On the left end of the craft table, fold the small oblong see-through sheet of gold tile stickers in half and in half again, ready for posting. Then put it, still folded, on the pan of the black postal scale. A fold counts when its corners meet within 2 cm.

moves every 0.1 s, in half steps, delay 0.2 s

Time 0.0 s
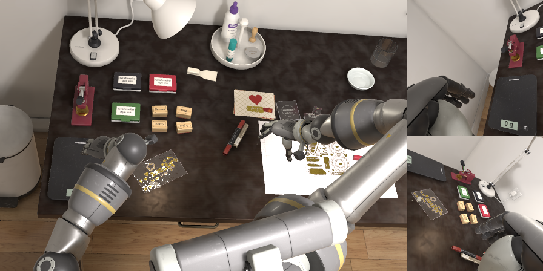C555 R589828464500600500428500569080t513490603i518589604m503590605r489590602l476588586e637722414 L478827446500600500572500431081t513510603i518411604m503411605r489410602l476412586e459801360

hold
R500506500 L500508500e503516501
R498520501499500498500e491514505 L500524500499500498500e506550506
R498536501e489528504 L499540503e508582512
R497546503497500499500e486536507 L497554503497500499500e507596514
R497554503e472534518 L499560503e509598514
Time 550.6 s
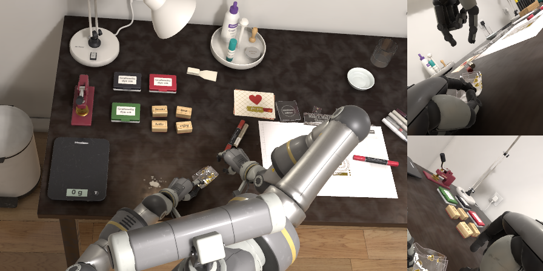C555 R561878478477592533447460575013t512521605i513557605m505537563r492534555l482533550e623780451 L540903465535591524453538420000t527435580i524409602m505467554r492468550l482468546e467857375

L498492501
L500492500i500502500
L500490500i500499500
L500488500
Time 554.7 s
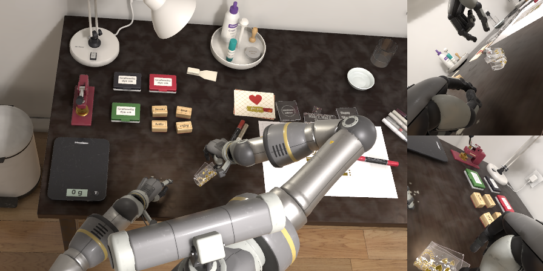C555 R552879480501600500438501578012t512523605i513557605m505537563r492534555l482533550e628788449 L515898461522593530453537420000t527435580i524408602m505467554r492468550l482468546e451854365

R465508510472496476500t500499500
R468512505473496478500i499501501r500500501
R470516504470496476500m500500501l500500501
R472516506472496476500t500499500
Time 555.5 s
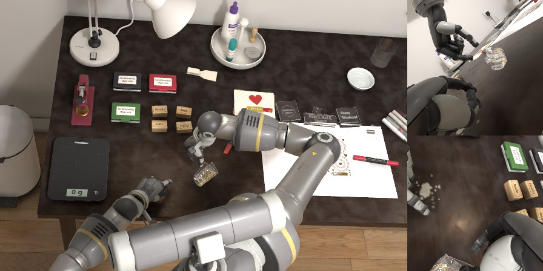C555 R541884482536585461443553563010t513523604i513556606m505537563r492534556l482533550e613827459 L515898461522593531453537420000t527435580i524408602m505467554r492468550l482468546e451853365

R501526497477498478500
R507524495486500484500
R508518493493500492500
R509512490
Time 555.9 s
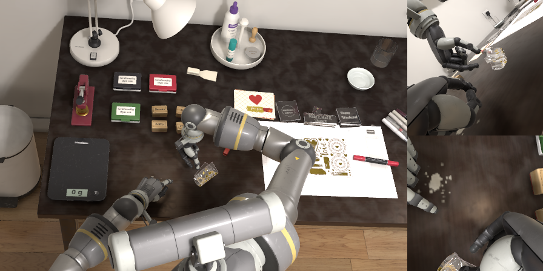C555 R541889481549571448452571552010t513523604i513556606m505537563r492534556l482533550e604836461 L515898461522593530453537420000t527435580i524408602m505467554r492468550l482468546e451853365

R509506490
R506502494
hold
hold
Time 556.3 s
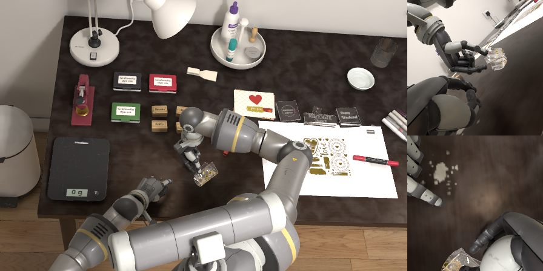C555 R542890479549570448452572551010t513523604i513556606m505537563r492534556l482533550e605835461 L515898461522593530453537420000t527435580i524408602m505467554r492468550l482468546e451853365

R502500499
R506500494
R510500486
R514500485
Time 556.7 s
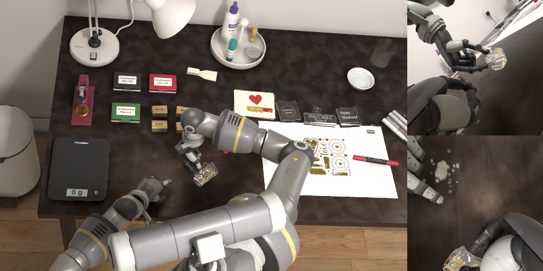C555 R543891478549570448453572551010t513523604i513556606m505537563r492534556l482533550e606835460 L515898461522593530453537420000t527435580i524408602m505467554r492468550l482468546e451853365

R512502487
R507502491
hold
hold
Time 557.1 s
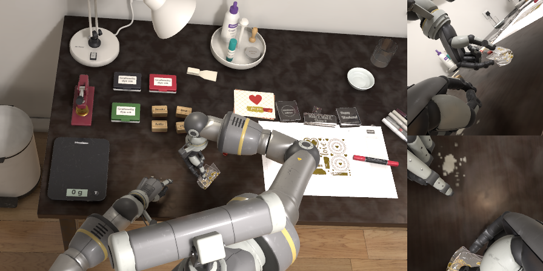C555 R545891475549570448452572551010t513523604i513556606m505537563r492534556l482533550e609833460 L515898461522593530453538420000t527435580i524408602m505467554r492468550l482468546e451853365

hold
R498502501499490498500
R498506501499482498500
R501506497500480500500
R506502494500480500500
